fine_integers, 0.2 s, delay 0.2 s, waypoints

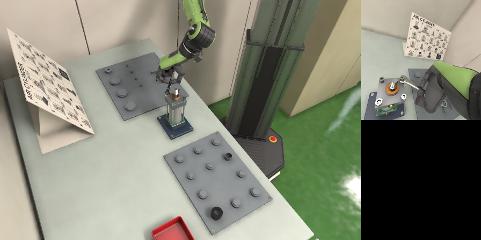R 330 -422 149, 11 3 -99, 3 -100 -3, 0, tips 17 35 107, 19 56 108, 7 45 65, -10 42 58. Base. Camera 1099 -286 881, -63 -7 -77, -15 99 3
33019,-42180,14911,-31070,-471,-1727,27,1733,3487,10708,1892,5560,10794,670,4469,6452,-978,4196,5758,0,0,0

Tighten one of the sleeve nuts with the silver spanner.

33335,-40309,15111,-30362,4463,-1022,0,1767,3860,10516,1955,5177,10514,669,4478,6454,-973,4117,5823,7,0,-3
